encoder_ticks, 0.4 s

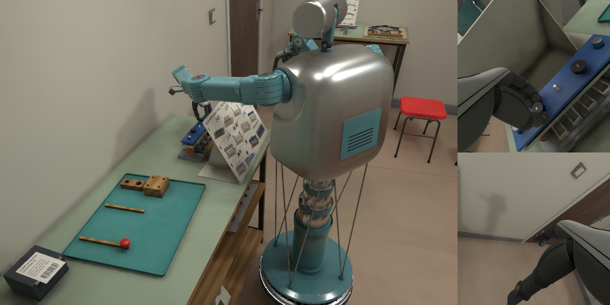R joints 48 18 -23 116 20 -112 30, 515 -181 242, 0 0 -100, 100 0 0, 96, tips 15 -12 123, 21 106 124, 4 106 125. L joints 81 27 -79 40 105 -108 -133, 506 280 121, 0 0 -100, 85 53 0, 22, tips 20 -28 125, 24 -66 125, 5 -64 125. Torso joints 346. Base. Camera -795 866 898, 72 -40 -57, -50 -86 -3
2594,2249,1791,3363,2276,770,2390,96,15,-12,123,21,106,124,4,106,125,2967,2359,1144,2505,3243,814,530,22,20,-28,125,24,-66,125,5,-64,125,346,0,0,2048

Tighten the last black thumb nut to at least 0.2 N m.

2595,2249,1791,3363,2276,769,2390,96,15,-12,123,21,106,124,4,106,125,2964,2362,1147,2507,3247,817,541,31,16,-23,125,24,-70,125,6,-70,125,346,0,0,2048
